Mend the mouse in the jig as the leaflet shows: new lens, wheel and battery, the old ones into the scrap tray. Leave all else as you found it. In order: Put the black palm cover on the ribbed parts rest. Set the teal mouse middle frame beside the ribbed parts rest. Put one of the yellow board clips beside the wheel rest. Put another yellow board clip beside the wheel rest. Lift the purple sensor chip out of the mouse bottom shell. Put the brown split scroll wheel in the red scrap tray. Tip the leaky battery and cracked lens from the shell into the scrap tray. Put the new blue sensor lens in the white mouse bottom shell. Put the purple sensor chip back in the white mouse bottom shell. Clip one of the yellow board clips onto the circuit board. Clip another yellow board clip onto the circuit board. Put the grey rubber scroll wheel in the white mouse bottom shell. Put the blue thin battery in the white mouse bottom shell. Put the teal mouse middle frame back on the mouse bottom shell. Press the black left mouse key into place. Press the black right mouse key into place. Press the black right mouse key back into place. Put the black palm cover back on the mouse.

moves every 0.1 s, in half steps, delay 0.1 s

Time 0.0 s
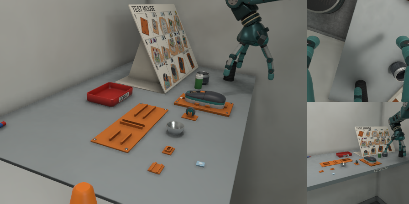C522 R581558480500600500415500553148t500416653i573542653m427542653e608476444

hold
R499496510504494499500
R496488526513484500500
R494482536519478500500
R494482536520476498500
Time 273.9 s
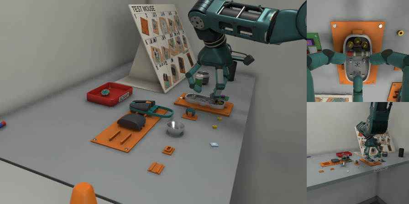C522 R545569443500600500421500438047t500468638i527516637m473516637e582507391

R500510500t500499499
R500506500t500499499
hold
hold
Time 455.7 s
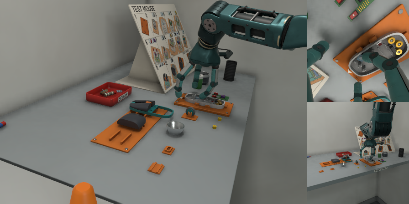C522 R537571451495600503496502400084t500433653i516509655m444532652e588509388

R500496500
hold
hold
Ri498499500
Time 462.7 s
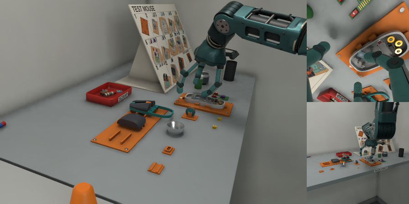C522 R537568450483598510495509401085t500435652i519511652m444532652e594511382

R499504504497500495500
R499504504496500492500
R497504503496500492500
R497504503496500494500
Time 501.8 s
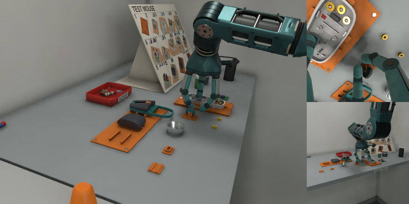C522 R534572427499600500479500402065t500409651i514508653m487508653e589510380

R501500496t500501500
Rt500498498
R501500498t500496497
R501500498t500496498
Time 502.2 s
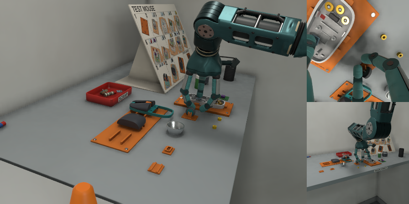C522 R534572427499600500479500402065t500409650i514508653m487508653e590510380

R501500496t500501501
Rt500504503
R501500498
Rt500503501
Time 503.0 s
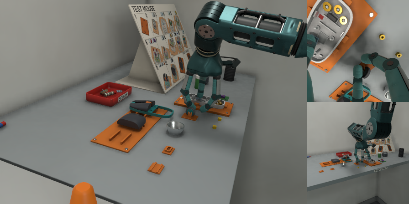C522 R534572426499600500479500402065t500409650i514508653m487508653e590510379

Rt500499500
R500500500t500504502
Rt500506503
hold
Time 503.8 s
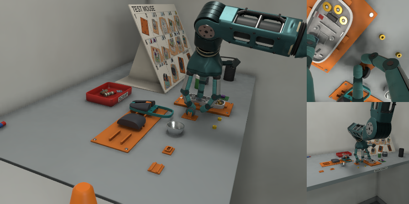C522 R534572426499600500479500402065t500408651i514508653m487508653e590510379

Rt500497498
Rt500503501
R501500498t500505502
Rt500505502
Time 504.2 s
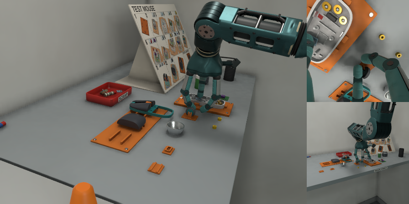C522 R534572426499600500479500402066t500407650i514508653m487508653e590510379

R501500496
R503500497t500501500
R503500497t500498500
Rt500495499
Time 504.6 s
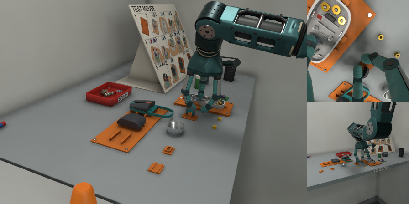C522 R535571426499600500479500402064t500410651i514508653m487508653e590511379

R501502496
R503500497t500499499
R503500497t500505502
Rt500506502
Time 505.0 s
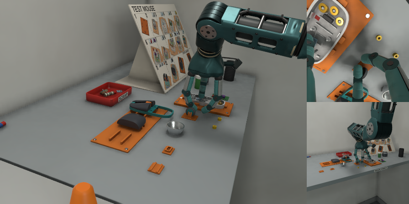C522 R535572425499600500479500402067t500406650i514508653m487508653e591511379

R501500498
R501500498t500501500
R501500498t500498499
Rt500495498
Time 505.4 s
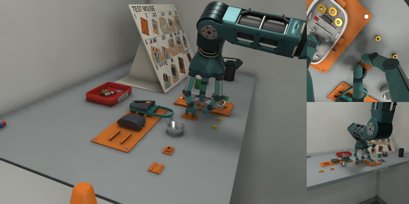C522 R536572425499600500479500402064t500410651i514508653m487508653e592511378

Rt500493497
Rt500499500m499501499
Rt500505502m498501499
Rt500507503m498501499
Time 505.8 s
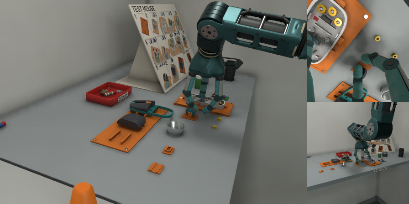C522 R536572424499600500479500402067t500405649i514508653m487508652e592511378

Rm498501500
Rt500501500
Rt500498499m499501502
Rt500495498
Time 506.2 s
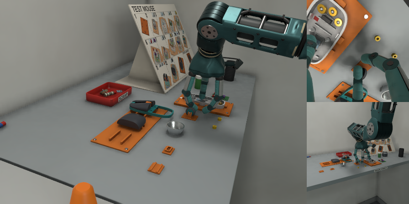C522 R536572424499600500479500402065t500410651i514508653m486508652e592511378

Rt500493497m500500503
Rt500501500
Rt500505502
Rt500506503m500500499
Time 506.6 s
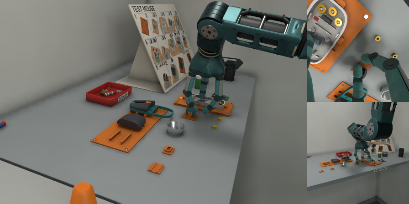C522 R536572425499600500479500402066t500407649i514508653m486508654e592511378

Rm500500498
Rm498501498
Rt500498499m499500499
Rt500496498
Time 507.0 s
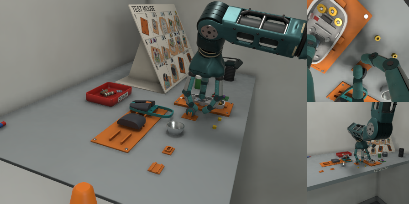C522 R536571424499600500479500402064t500410651i514508653m486508652e592511378

Rt500494497m500500501
Rt500499499
Rt500504502
Rm500500501
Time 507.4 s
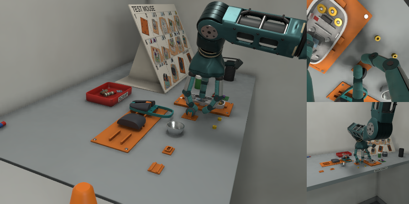C522 R536572424499600500479500402067t500406649i514508653m486508653e592511378

Rt500504502
R500498500m499500501
R501496498t500499499m499501500
R498496499t500497498m500500499
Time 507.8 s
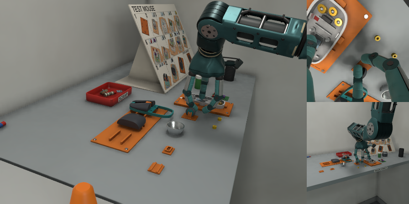C522 R536571424499600500479500402064t500411652i514508653m486508654e592511378

R496494499t500499500
R496496501t500502501
R494496500
R494498500
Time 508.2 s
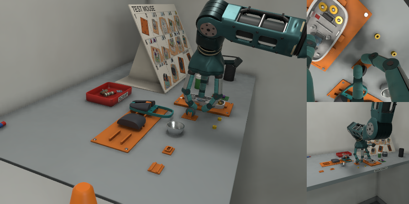C522 R535570424499600500479500402064t500410651i514508653m486508653e591511378

R496500501
R498500499
hold
hold
R500500500
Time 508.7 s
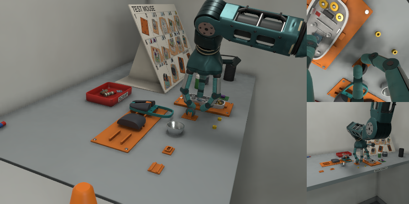C522 R534570424499600500479500402063t500411651i514508653m486508653e590511379

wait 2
R500502500
R498504499
R498506499
R500506500
R501506498m498501501
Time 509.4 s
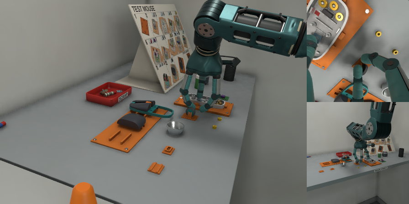C522 R534571424499600500479500402063t500411651i514508653m487507652e590510379

R501506498
Rt500499500m496502502
Rt500496498m495503502
Rt500493497m494504503
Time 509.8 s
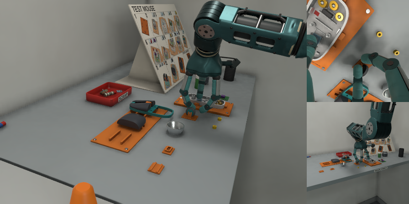C522 R534571425499600500479500402063t500411651i514508653m488507652e590510379

Rt500493497m493504504
Rt500501501m492505504
Rt500507503m491505504
R499504496t500508503m491505503
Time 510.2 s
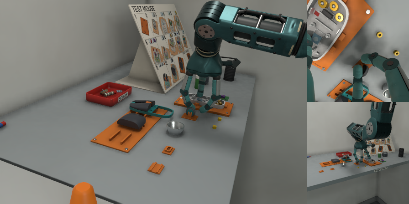C522 R534571425499600500479500402068t500404649i514508653m487508653e590511379

Rt500504501
Rt500500499m491505502
Rt500496498
R499504496t500493497m492505502
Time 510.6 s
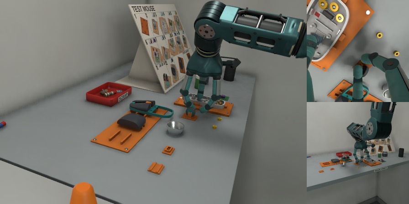C522 R534571425499600500479500402064t500411651i514508653m486508653e590511379

R500504494t500497500m493504503
R500504494t500503502
R502504494t500506503m494503504
Rt500506502m495503504
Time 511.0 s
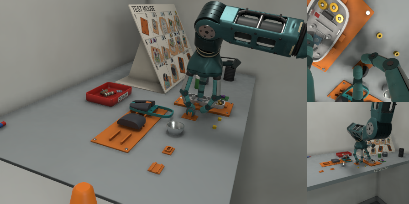C522 R534571425499600500478500402067t500407650i514508653m485508652e590511379

R503504492t500502501m496502504
Rt500499499m497501503
R504506493t500497498m498501501
Rt500499499m498501499
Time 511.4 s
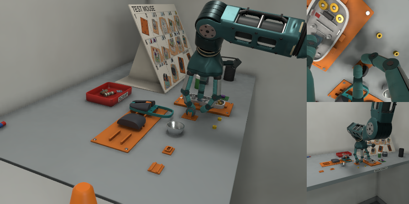C522 R534571425499600501478500402064t500411652i514508653m486508654e591511379

R505506491t500501501m498501498
Rt500502501m497502498
Rm497502498
Rt500499499m498501499
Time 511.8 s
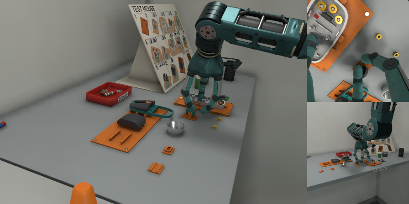C522 R535572425499600501478500402065t500410651i514508653m486508652e591511378

Rt500496498m498501501
Rt500494498m501500503
Rt500498500m505497502
Rt500504502m506496501
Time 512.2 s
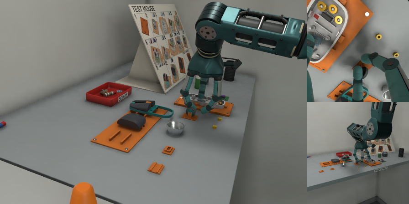C522 R535572425499600501478500402067t500406649i514508653m486508651e591511378

Rt500508503m505497501
Rt500505502m503499501
Rt500501500m500500499
Rt500498499m494503499
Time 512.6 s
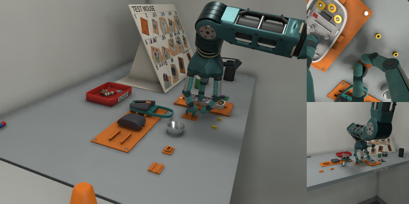C522 R535572424499600500478500402061t500410651i514508653m491505653e591511378

Rt500496498m492505500
Rt500494497m492505499
Rt500499500m491505500
R498502499t500504502m490506502
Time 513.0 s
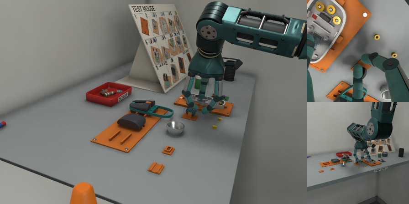C522 R535572424499600500479500402066t500406649i514508653m488507651e591511378

R496498501t500506503m489506505
R493494502m494504505
R493492502m499501503
R493488502t500501500m503498502
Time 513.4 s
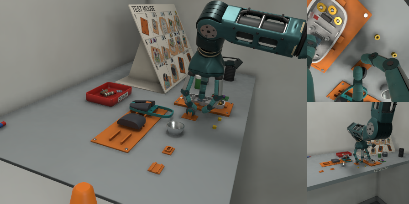C522 R535571424499600500479500402066t500411652i514508653m484509651e591511379

R497484503m505497501
R501484503m504498500
Rm501500499
hold
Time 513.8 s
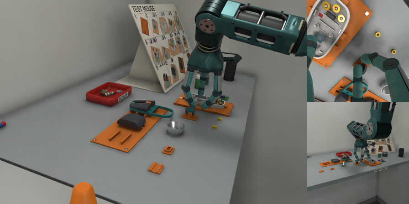C522 R534568425499600500479500402062t500412652i514508653m488507653e591511379

hold
Rm499501500
hold
hold
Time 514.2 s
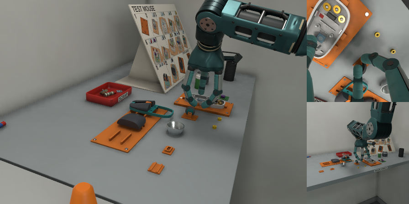C522 R535568425499600500479500402063t500412652i514508653m487508652e591511379

hold
R507500498500490500500
R515500499500482500500
R520500498500478500500
R518500497500476500500
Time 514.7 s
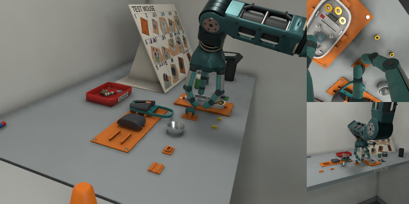C522 R536568425500600500486500401063t500412652i514508653m486508653e593511378

R517504499500476500500
R517506499499478502500
R515506499500478500500
R515506499500478500500
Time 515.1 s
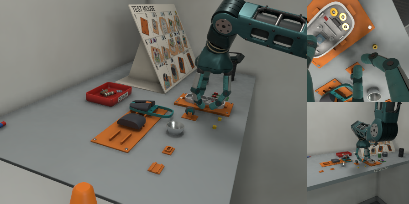C522 R540569424499600500503500400063t500412652i514508653m486508653e599512375

R512506502502480501500
R510508501502482501500
R506508500500490500500
R504508499
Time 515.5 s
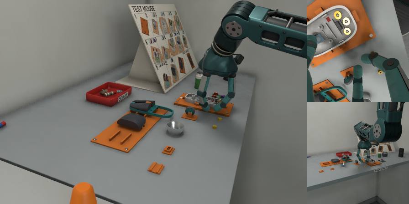C522 R543570425499600500519500402063t500412652i514508653m486508653e603512373

hold
R500502500500500500500
hold
hold
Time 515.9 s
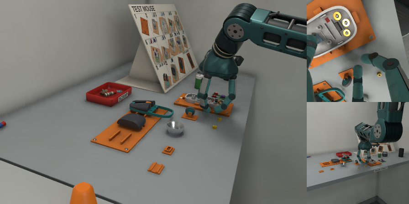C522 R543571425500600500520500402063t500412652i514508653m486508653e603512373

Rt500497499
hold
Rt500499500
Rt500502501
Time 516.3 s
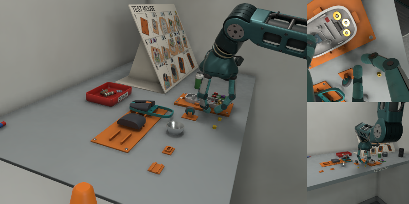C522 R543571424500600500520500402065t500409651i514508653m486508653e603512373

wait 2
Rt500501500
Rt500500499
R501500498t500501500
hold
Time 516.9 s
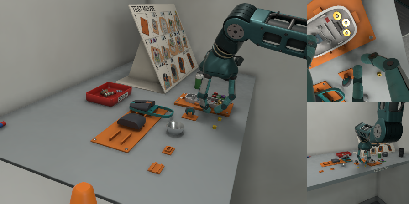C522 R543571424500600500520500402063t500411651i514508653m486508653e603512373

R501502498
R503502499
R503500497t500499500
R503500499t500495499
hold
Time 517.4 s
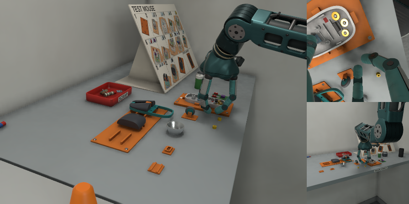C522 R544571424500600500520500402064t500411651i514508653m486508653e604512372

R503502499t500501500
Rt500506502
R503500499t500506501
R503500497t500503500
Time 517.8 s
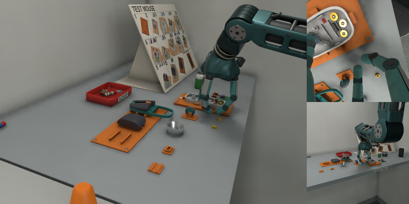C522 R544572424500600500520500402065t500409651i514508653m486508653e604512372

Rt500498498
R503500499t500493497
Rt500497500
Rt500501501
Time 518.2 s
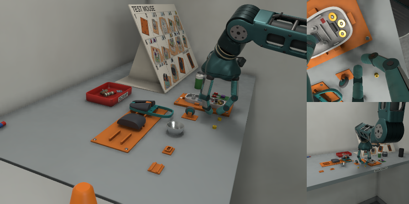C522 R545572423500600500520500402065t500409650i514508653m486508653e605512372

Rt500504502
Rt500503501
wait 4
R500498500
R500496500
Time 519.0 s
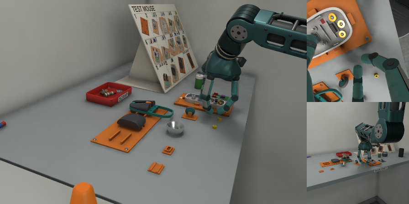C522 R545571423500600500520500402063t500411651i514508653m486508653e605512372

R497494501
R497494503
R495498503
R495500503
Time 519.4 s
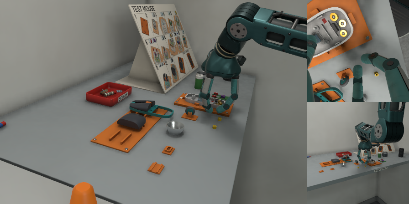C522 R544570424500600500520500402063t500411651i514508653m486508653e605512372

R495502503
R497504501
R500506500
R500504500
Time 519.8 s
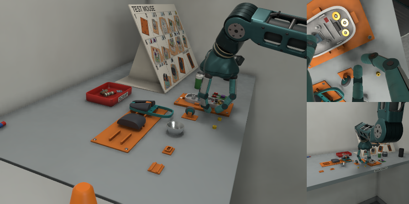C522 R543571424500600500520500402063t500411651i514508653m486508653e604512373

R500504500
Rt500497499
R501502498t500496499
Rt500497500
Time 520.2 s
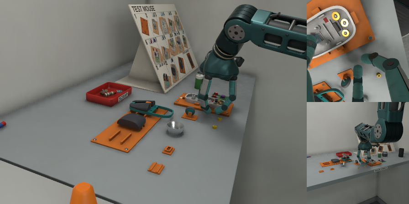C522 R543572424499600500520500402064t500410651i514508653m486508653e604512373

Rt500497499
Rt500499499
Rt500502500
Rt500499498
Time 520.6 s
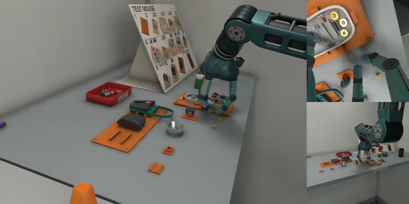C522 R544572424500600500520500402067t500406650i514508653m486508653e604512373

Rt500501498
Rt500503500
Rt500504502
Rt500503503
